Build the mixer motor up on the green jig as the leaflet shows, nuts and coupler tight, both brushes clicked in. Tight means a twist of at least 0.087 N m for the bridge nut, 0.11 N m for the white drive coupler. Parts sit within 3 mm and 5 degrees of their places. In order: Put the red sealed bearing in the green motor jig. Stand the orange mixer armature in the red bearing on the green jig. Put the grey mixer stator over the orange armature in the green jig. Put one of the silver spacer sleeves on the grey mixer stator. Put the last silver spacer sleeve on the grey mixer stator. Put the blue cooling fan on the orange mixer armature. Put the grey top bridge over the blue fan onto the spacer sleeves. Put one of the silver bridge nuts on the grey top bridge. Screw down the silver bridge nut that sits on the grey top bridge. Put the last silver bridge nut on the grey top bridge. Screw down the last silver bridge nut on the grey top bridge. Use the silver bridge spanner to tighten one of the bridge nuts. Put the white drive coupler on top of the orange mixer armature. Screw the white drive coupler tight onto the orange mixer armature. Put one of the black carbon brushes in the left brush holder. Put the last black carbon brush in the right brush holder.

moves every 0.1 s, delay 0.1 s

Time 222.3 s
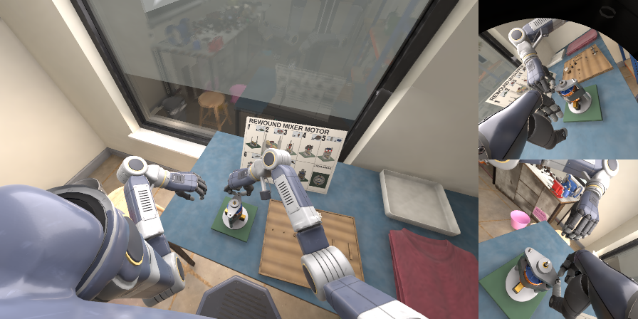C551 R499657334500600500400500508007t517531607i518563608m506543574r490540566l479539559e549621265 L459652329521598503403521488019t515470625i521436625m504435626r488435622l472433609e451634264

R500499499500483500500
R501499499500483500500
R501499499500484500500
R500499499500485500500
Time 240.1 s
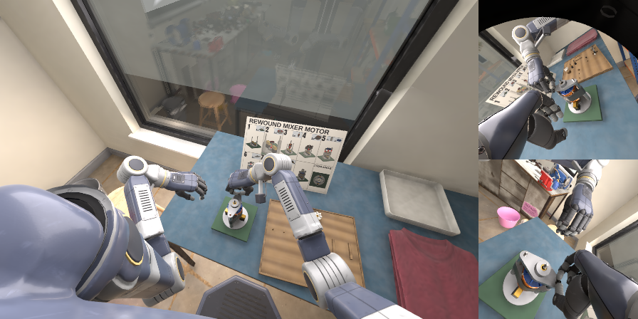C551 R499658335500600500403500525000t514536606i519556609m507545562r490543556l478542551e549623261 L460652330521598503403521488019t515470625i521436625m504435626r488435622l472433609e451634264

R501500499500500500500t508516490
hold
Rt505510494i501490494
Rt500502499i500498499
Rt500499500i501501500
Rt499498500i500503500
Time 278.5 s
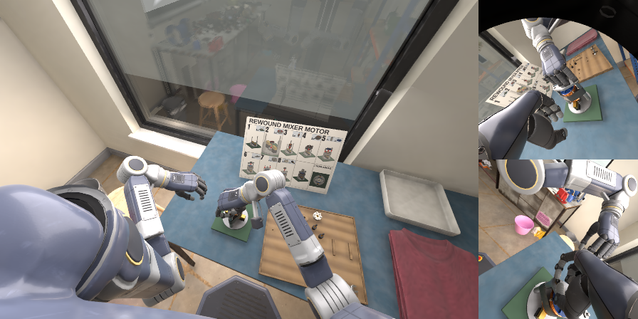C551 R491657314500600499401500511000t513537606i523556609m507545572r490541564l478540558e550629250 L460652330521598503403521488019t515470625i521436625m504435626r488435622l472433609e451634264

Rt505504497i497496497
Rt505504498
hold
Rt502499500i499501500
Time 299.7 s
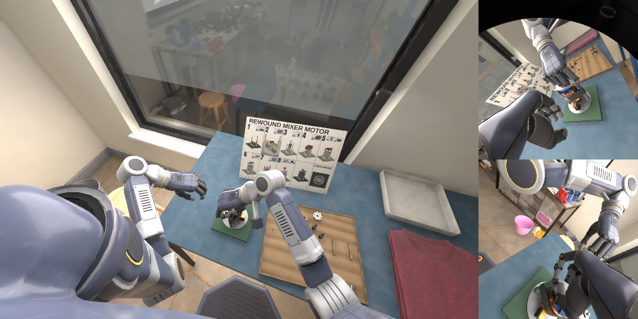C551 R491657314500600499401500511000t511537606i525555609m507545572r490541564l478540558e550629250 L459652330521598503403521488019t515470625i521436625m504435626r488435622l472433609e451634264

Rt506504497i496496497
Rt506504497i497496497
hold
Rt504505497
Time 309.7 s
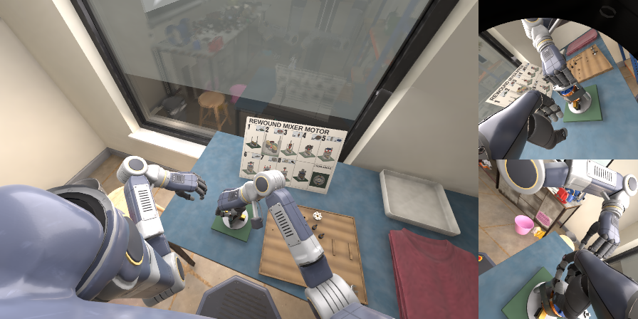C551 R491657314500600499401500511000t515537606i521556609m507545572r490541564l478540558e550629250 L460652330521598503403521488019t515470625i521436625m504435626r488435622l472433609e451634264

hold
Rt502499499i499501499
Ri499503500
Rt501497499i499505500
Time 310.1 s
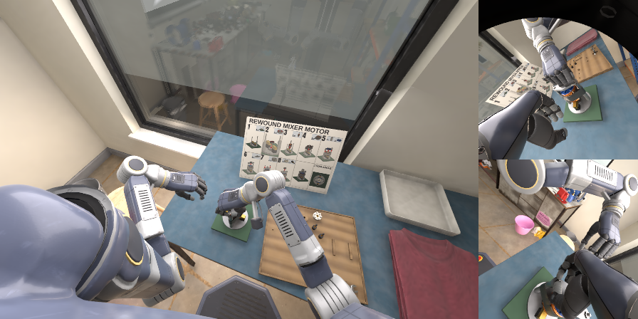C551 R491658314500600499401500511000t518536605i519557608m507545572r490541564l478540558e550629250 L460652330521598503403521488019t515470625i521436625m504435626r488435622l472433609e451634264

Rt499497500i501504500
Rt495499500i505502500
Rt491501501i508498500
Rt490502500i508496500
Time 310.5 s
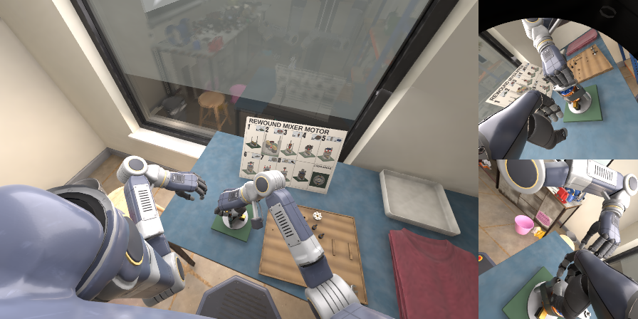C551 R491658314500600499401500511004t516534605i522561608m507545572r490541564l478540558e550629250 L459652330521598503403521488019t515470625i521436625m504435626r488435622l472433609e451634264

Rt494503500i505495500
Rt499504499i500494499
Rt504506499i496493498
Rt505507499i495493498
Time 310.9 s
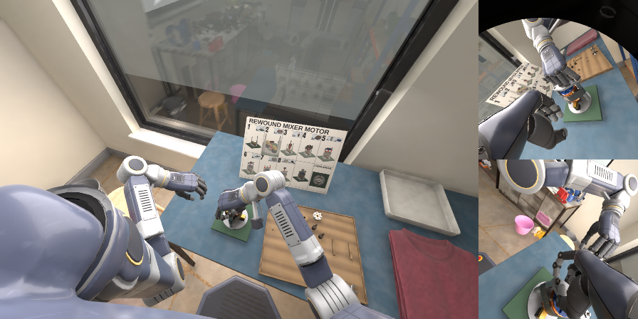C551 R491658314500600499401500511000t509537605i527555608m507545572r490541564l478540558e550629250 L459652330521598503403521488019t515470625i521436625m504435626r488435622l472433609e451634264

Rt505504499i497496498
hold
Rt505504498i497497497
Rt506504498i496497497
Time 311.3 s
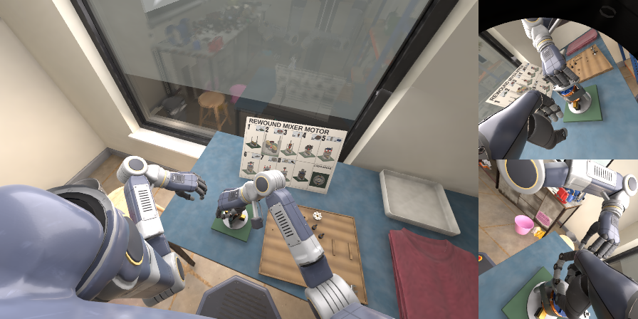C551 R491657314500600499401500511000t511537606i525554608m507545572r490541564l478540558e550629250 L459652330521598503403521488019t515470625i521436625m504435626r488435622l472433609e451634264

hold
Rt506504497i497496497
Rt505504497i497496497
Rt505504497
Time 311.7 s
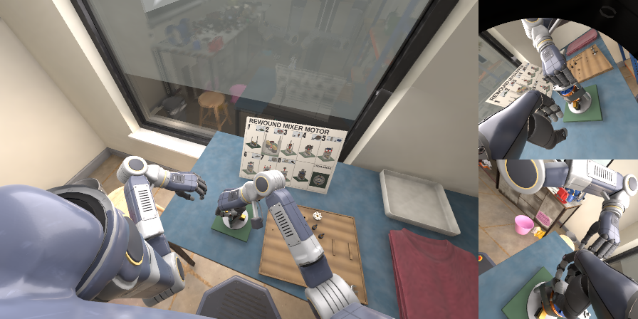C551 R491657314500600499401500511000t515537606i521556608m507545572r490541564l478540558e550629250 L460652330521598503403521488019t515470625i521436625m504435626r488435622l472433609e451634264

hold
Rt501499499i499502500
Rt501498499i499504500
Rt500497499i500505500
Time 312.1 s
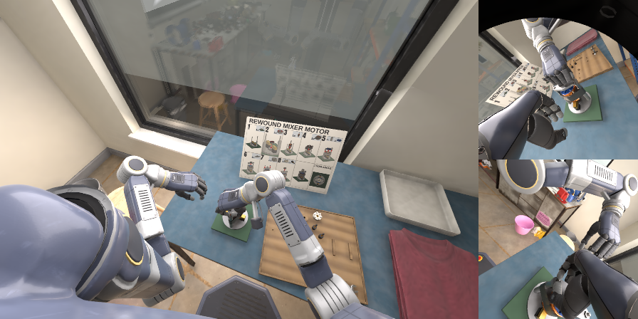C551 R491658314500600499401500511000t518536605i518557608m507545572r490541564l478540558e550629250 L460652330521598503403521488019t515470625i521436625m504435626r488435622l472433609e451634264

Rt497498500i504503500
Rt492500500i507500500
Rt490502501i509497500
Ri506496500
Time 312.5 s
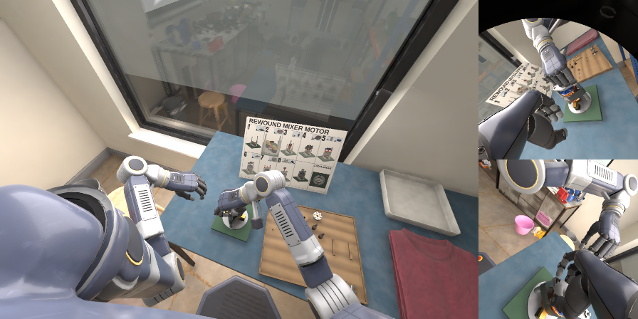C551 R491658314500600499401500511004t513534605i523561608m507545572r490541564l478540558e550629250 L460652330521598503403521488019t515470625i521436625m504435626r488435622l472433609e451634264

Rt497503500i502495499
Rt502505499i497493499
Rt505507498i496493498
Rt505505499
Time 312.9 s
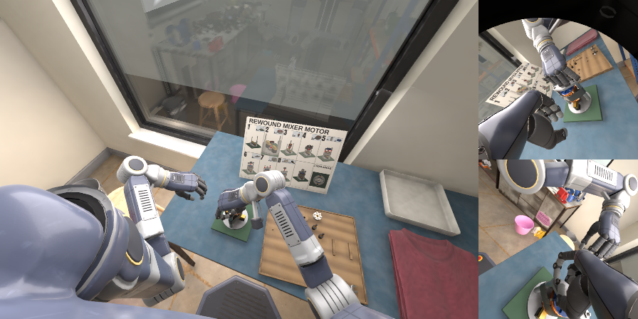C551 R491658314500600499401500511000t509538605i526554607m507545572r490541564l478540558e550629250 L459652330521598503403521488019t515470625i521436625m504435626r488435622l472433609e451634264

Rt505504499i497496498
Ri497497498
Rt506503498
Ri496496497
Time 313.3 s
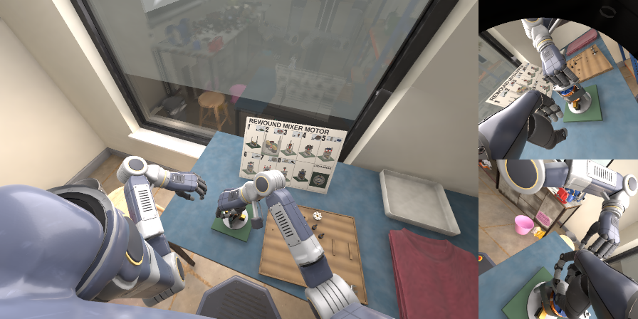C551 R491657314500600499401500511000t511538606i524555608m507545572r490541564l478540558e550629250 L459652330521598503403521488019t515470625i521436625m504435626r488435622l472433609e451634264

Rt506503497i496496497
Rt506504497
Rt505504497i498496497
Rt504505497
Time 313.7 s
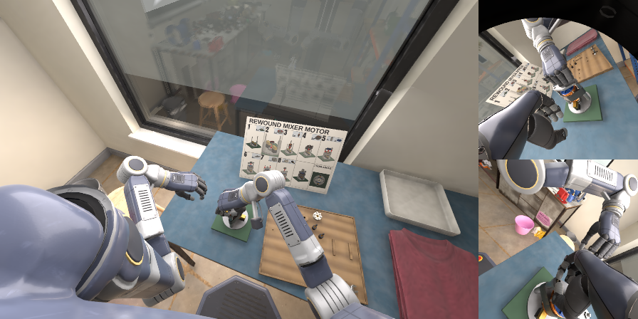C551 R491657314500600499401500511000t516536606i520556608m507545572r490541564l478540558e551629250 L460652330521598503403521488019t515470625i521436625m504435626r488435622l472433609e451634264

Rt502499499i499501499
Rt502498499i500504499
Rt501497500i500504500
Rt498498500i502504500
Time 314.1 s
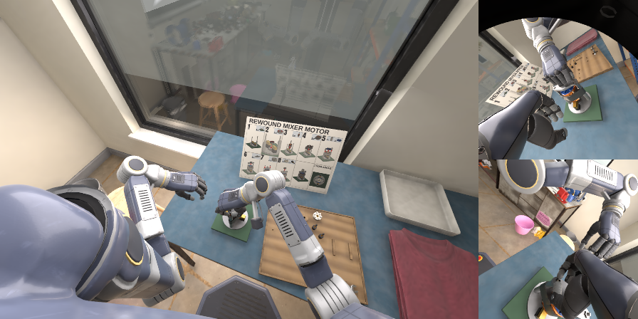C551 R491658314500600499401500511002t519535604i519559607m507545572r490541564l478540558e550629250 L460652330521598503403521488019t515470625i521436625m504435626r488435622l472433609e451634264

Rt494499500i506501500
Rt490501500i508498500
Rt491502500i508496500
Rt495503500i504495500
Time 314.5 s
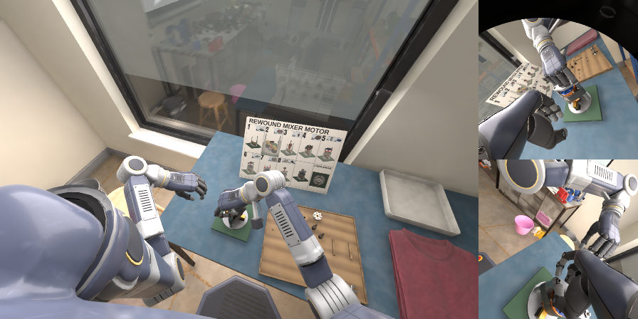C551 R491658314500600499401500511003t511534605i525560608m507545572r490541564l478540558e550629250 L459652330521598503403521488019t515470625i521436625m504435626r488435622l472433609e451634264

Rt501505500i499494499
Rt504507499i495493498
Rt505505499i495494498
hold
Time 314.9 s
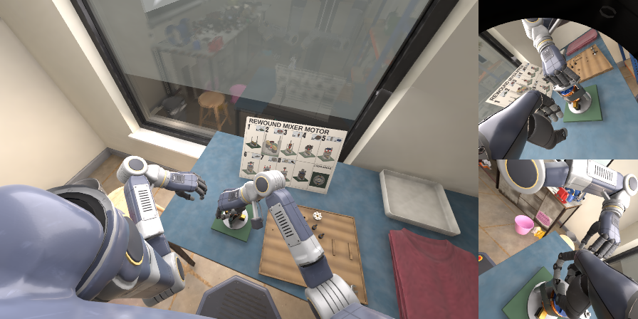C551 R491657314500600499401500511000t510538605i525554607m507545572r490541564l478540558e550629250 L459652330521598503403521488019t515470625i521436625m504435626r488435622l472433609e451634264

Rt505504498i498496498
Ri498497498
Rt505504498i497497498
Rt505503497
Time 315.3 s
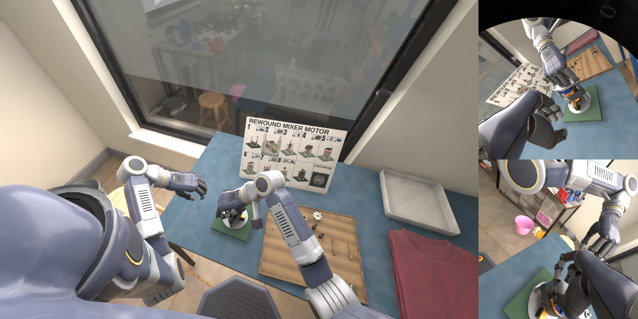C551 R491657314500600499401500511000t513537606i524555608m507545572r490541564l478540558e550629250 L460652330521598503403521488019t515470625i521436625m504435626r488435622l472433609e451634264

Rt505504497i497497497
Rt504504497i497497498
Rt504504497
Rt502499499i498501500
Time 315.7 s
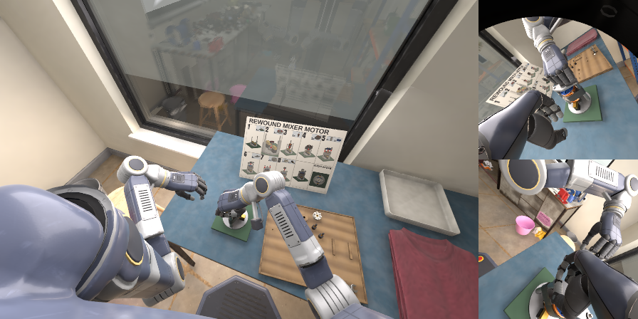C550 R491658314500600499401500510000t517536606i520556608m507545572r490541564l478540558e550629250 L460652330521598503403521488019t515470625i521436625m504435626r488435622l472433609e451634265

R501499504501501500500t502499499i499503500
Rt500496500i499506500
Rt499497500i500506500
Rt495499500i504503500
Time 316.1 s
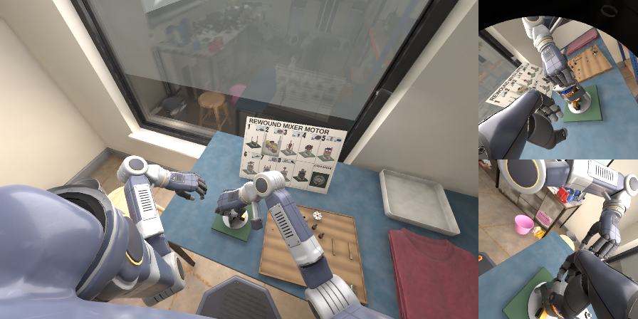C551 R491658314500600500401500511003t519534605i518559607m507545572r490541564l478540558e550629250 L460652330521598503403521488019t515470625i521436625m504435626r488435622l472433609e451634265

Rt492500500i508499500
Rt490502501i509496501
Ri506495500
Rt498504500i501495499
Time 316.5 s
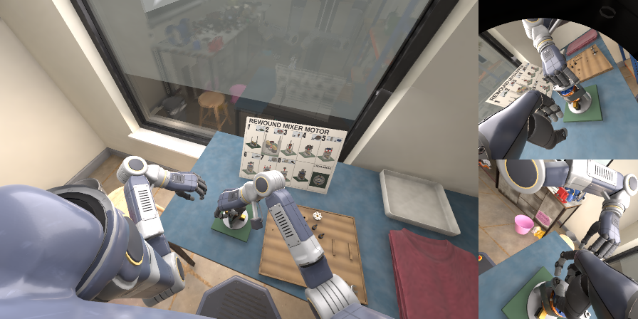C551 R491658314500600499401500511002t510535605i527559608m507545572r490541564l478540558e550629250 L459652330521598503403521488019t515470625i521436625m504435626r488435622l472433609e451634264

Rt503506499i497494498
Rt505507498i495493498
Rt505505499i496495499
hold
